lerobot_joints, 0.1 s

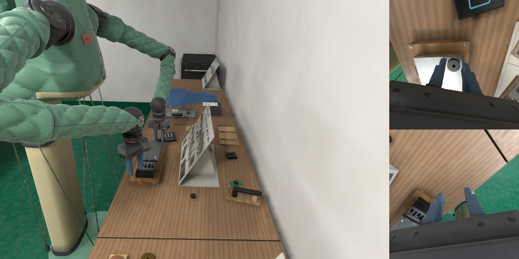R joints 40 79 -82 138 -128 71 -82, 396 -360 184, 0 0 -100, -54 -84 0, 40. L joints 60 44 -113 125 -135 71 -12, 424 130 63, -1 1 -100, 96 -27 -1, 31. Torso joints 933. Base. Camera 603 -1183 745, 1 91 -42, 100 0 3
{"right_j1.pos": 40.3, "right_j2.pos": 78.9, "right_j3.pos": -81.8, "right_j4.pos": 138.1, "right_j5.pos": -128.4, "right_j6.pos": 71.1, "right_j7.pos": -81.8, "right_grip.pos": 36, "left_j1.pos": 60.2, "left_j2.pos": 43.9, "left_j3.pos": -112.8, "left_j4.pos": 124.8, "left_j5.pos": -134.9, "left_j6.pos": 70.9, "left_j7.pos": -11.9, "left_grip.pos": 28, "t1.pos": 932.8, "forward.pos": 0.0, "left.pos": 0.0, "turn_left.pos": 0.0}

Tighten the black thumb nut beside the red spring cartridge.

{"right_j1.pos": 40.3, "right_j2.pos": 78.8, "right_j3.pos": -81.8, "right_j4.pos": 138.1, "right_j5.pos": -128.5, "right_j6.pos": 71.1, "right_j7.pos": -81.8, "right_grip.pos": 36, "left_j1.pos": 55.3, "left_j2.pos": 45.5, "left_j3.pos": -107.3, "left_j4.pos": 125.0, "left_j5.pos": -136.5, "left_j6.pos": 73.1, "left_j7.pos": 9.3, "left_grip.pos": 28, "t1.pos": 932.7, "forward.pos": 0.0, "left.pos": 0.0, "turn_left.pos": 0.0}
